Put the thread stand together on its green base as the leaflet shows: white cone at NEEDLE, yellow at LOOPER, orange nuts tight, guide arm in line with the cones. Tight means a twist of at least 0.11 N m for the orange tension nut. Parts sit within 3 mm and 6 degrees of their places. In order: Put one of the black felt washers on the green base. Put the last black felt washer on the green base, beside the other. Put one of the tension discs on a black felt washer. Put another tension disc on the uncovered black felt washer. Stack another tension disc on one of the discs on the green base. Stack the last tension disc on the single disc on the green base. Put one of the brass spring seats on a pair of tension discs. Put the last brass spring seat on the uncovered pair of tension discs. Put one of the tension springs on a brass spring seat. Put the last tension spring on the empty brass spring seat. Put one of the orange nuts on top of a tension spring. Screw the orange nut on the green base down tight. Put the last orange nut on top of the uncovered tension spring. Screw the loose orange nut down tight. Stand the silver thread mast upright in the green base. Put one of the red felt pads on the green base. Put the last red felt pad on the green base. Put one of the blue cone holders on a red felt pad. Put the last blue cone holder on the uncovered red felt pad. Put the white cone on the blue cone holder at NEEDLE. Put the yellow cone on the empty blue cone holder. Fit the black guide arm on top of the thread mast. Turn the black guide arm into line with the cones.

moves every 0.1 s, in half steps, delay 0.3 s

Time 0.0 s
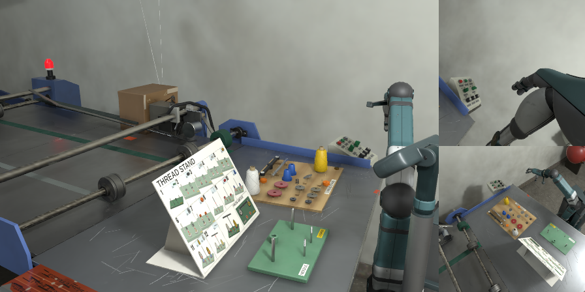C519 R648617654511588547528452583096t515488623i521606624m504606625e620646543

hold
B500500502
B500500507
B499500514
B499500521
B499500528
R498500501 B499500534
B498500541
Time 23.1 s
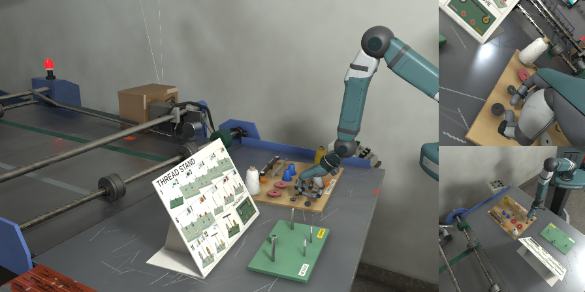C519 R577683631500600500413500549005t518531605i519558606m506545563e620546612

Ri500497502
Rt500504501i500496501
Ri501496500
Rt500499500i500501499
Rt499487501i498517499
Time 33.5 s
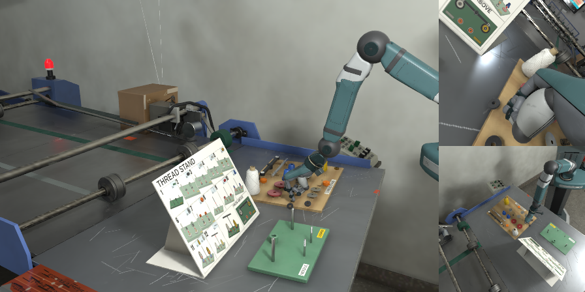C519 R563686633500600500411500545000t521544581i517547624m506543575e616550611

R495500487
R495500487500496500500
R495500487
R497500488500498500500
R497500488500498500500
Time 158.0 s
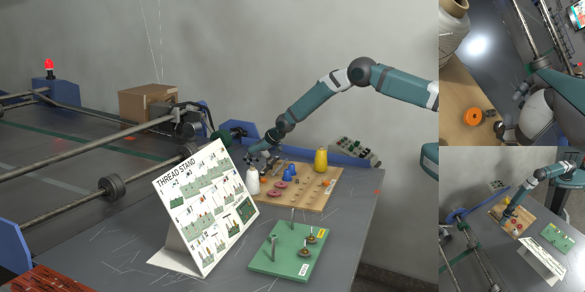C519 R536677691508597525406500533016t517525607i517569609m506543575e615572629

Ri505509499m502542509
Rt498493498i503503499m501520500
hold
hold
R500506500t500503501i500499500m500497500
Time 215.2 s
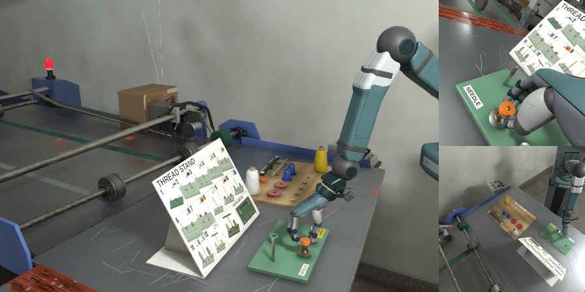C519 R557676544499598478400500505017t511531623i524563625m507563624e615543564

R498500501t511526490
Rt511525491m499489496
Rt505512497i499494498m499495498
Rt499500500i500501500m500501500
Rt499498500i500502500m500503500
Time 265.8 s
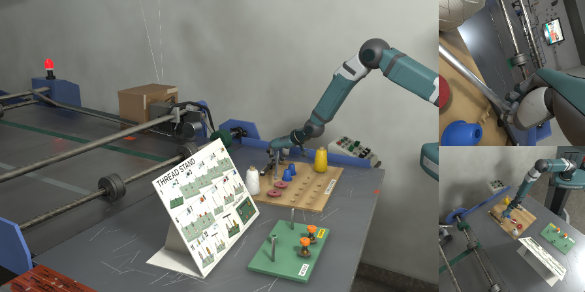C519 R555671692495587549406480526005t515537624i525555626m506560625e624557630

R468480401526472506500
R468480401526472506500
R470480402527474507500
R474480401525474510500
R479480398527474509500t506524490i496484493
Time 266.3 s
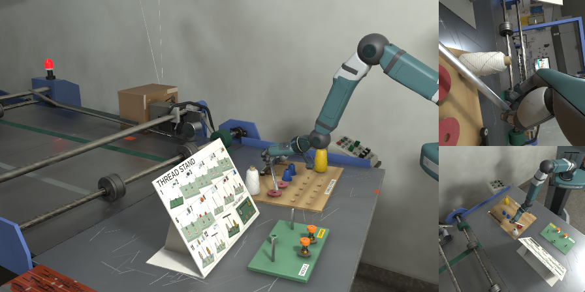C519 R546664668477573564404472496005t515537624i524555626m506560625e619552619

R481480397527474509500
R485480396528474511500
R489478395526476512500
R493480394526476514500
R495480394526476514500
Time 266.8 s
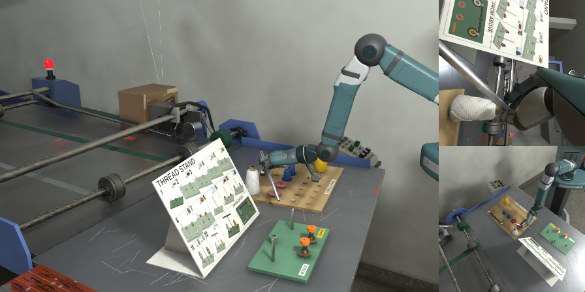C519 R540658642455553572411469467005t516537624i526554626m507560625e614551608

R499480393527476516500
R500478390527476518500
R504480389525476518500
R504480389525478518500
R507478391524478521500
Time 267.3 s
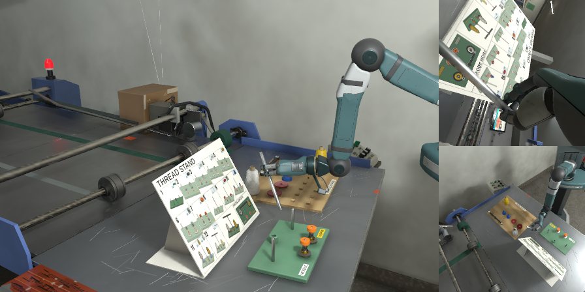C519 R538652615435529570424470442005t516537624i526554626m507560624e608554595

R506478389524478521500
R504478389523480523500
R502480390523480523500
R499486395521482524500
R497496403518484522500
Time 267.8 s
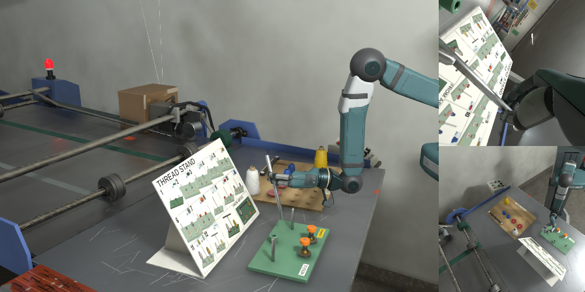C519 R539645586419501559443473422005t516537624i526554626m507560624e603559580

R497514433512490515500
R498528461506494509500t505525489i493484492m499492496
R500522484
R500510494
hold
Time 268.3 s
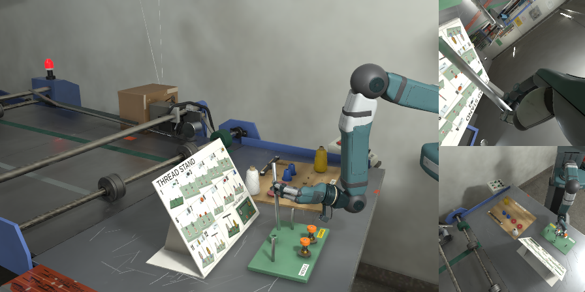C519 R539644564414479547458477412005t516537624i526554626m507560624e600567566

Rt500517492i502488495m500496498
Rm500498499
Ri502487495
Rt501516493i500486495m500499500
Rt501516493
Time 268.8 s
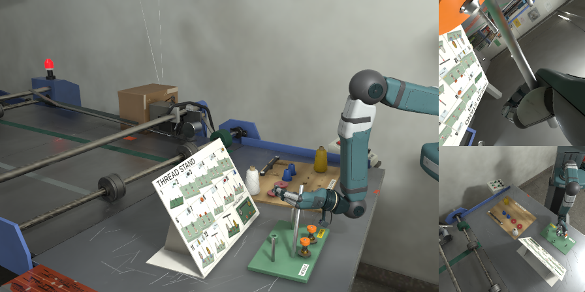C519 R539646563414478546459477412000t517544621i520553625m506552621e599571565

Rt501516493m500498500
Ri495487495m500497499
hold
R499500498t499495504i499500500m501502504
R497500490503498497500
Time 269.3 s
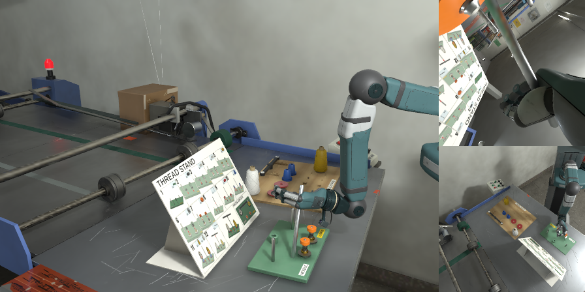C519 R539646563414478546459477412000t516548621i526550625m506552621e599571565

R497502482504498493500m500501503
R496502476506496490500i499498499m500499501
R495502474506496490500t501509497i498493498m499496498
R495504474506496490500t502519492i496489496m499492496
R495506474505496488500t503525488i496487494m499490494
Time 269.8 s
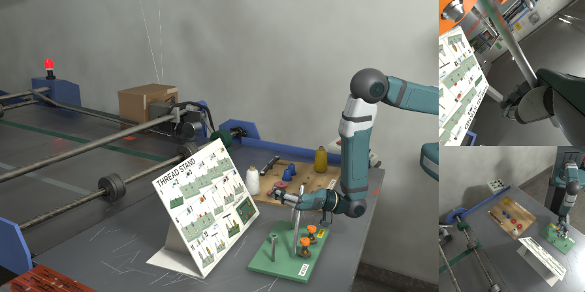C519 R538646560413480545459480411000t515543624i525552626m506554625e600570564

R497506472507496488500i496487494
R497504472508496490500
R497506474506496490500
R495506474506496490500t503520490i495489495
R496504478506496492500
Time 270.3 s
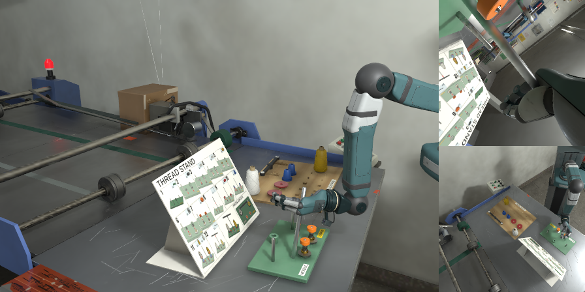C519 R537648553410486540461489409000t515548623i525549625m505551624e602566560

R497502482504498493500
R496502486504498493500i497487494
R496502486505498495500
R496502486503498495500
R496502486503498495500
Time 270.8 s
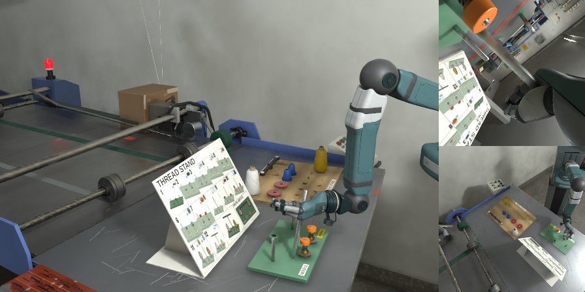C519 R536649548407490537463497407000t514548623i522551625m505552624e604563558

R497502488505498495500
R499502488505498495500
R499502488505498495500
R499504488505498495500
R497504488505498495500
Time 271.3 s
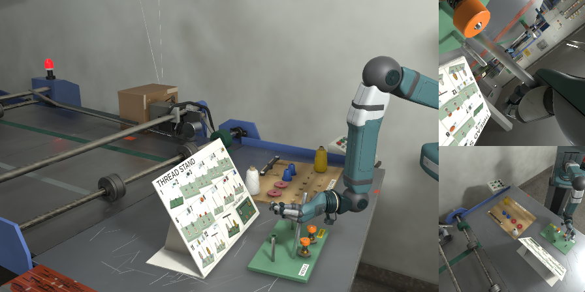C519 R535650544406493535465502406000t514548623i522551625m505552624e605561556

R496504486505498495500
R498502486503498495500
R499502488503498495500
R500502494505498495500
R502504501
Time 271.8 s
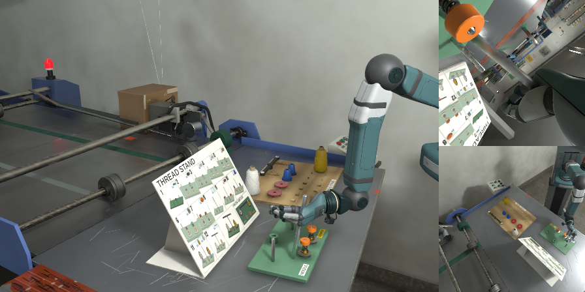C519 R535651541406496532467508406000t514548623i522551625m505552624e607559555

R506502509501502498500
R508500514
R508496516500502500500
R508496516500502500500
R508498514500502500500
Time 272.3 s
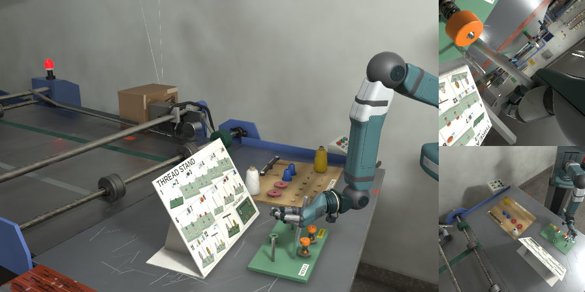C519 R535652541405498532468511406000t514548623i522551625m505552624e607558555

R505498513500502500500
R504500509
hold
hold
R498500501
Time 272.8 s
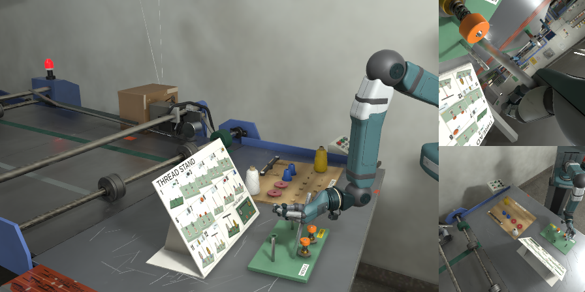C519 R537651544406498534466511407000t514548623i522550625m505552624e607557557

R498496501499500502500
R496494501497500505500
R496492499495500505500
R496492499495500505500
R496492499495500505500
R494490500496500507500
R494490500496500507500
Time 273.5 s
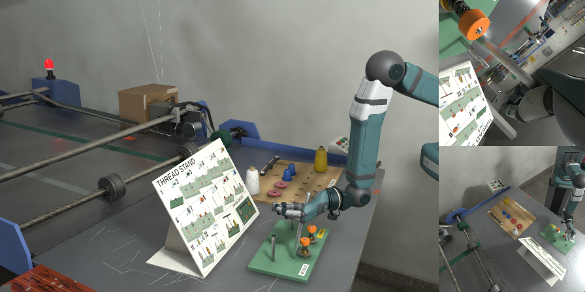C519 R537650545406496534465508407000t514548623i522550625m505552624e607557557

R496492499495500505500
R496494499497500505500
R496494499497500505500
hold
R498496501497500503500
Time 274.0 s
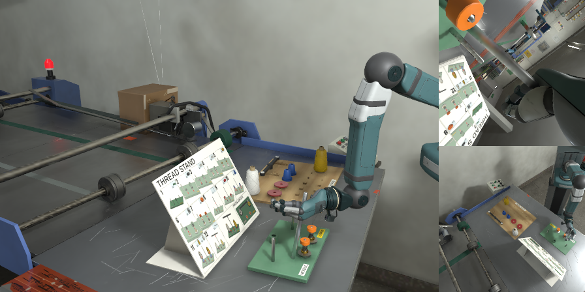C519 R535647544406493535465503406000t514548623i522550625m505552624e607559557

R498496501
R498496501499500502500
hold
hold
hold
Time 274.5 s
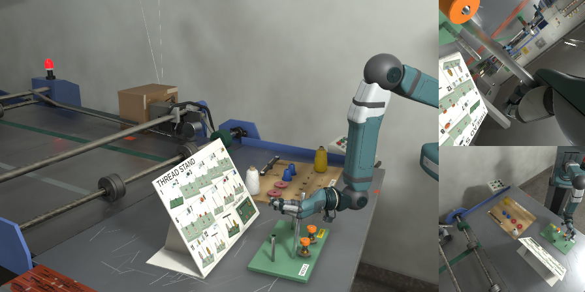C519 R535646544407491535465499406000t514548623i522550625m505552624e606559557

Rt501491500i499504500m500489493
Rt500489502i499501500m500488493
Rt500488502i499498499m499488493
Rt497485501i500494497m498489492
Rt496486501i500496498m498489492
Rt496486500i500497498m499490491
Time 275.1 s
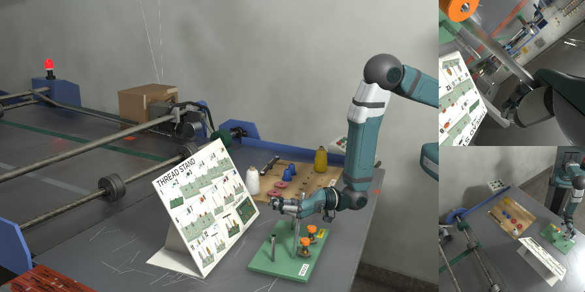C519 R535646544407490535465499406000t516539624i521552625m506546621e606559557

Rt496484500i499497498m500490491
Rt497488499m501492491
Ri499497498m501495493
Ri500497498m501497495
Ri500497498m500499496
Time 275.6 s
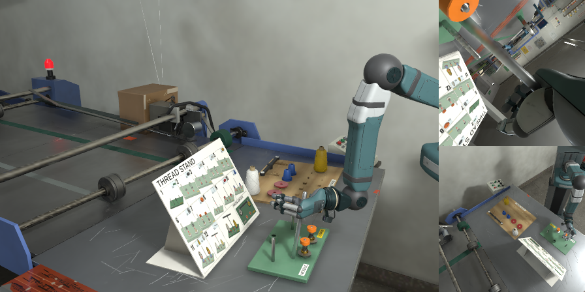C519 R535646544407490535465499406005t511518625i521545622m504530609e606559557

Ri500498498m500499496
Ri500502500m500506502
Rt500501500i500500499m500500496
Ri500497497m500499495
Rm500496493
Ri499496496m500498494
